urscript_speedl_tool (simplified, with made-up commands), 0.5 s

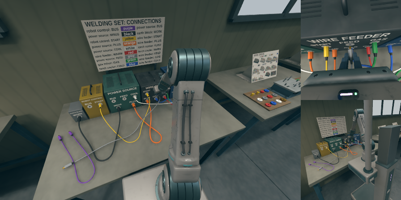R 62 546 669, -17 86 48, 94 0 34, 15. Base. Camera 680, 0 67 74, 100 0 0

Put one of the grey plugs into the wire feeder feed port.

speedl(in_tool([0.043, -0.001, 0.026, -0.01, 0.01, 0.01]), a=5)
rq_move(255)
set_base([0.000, 0.000, 0.000])
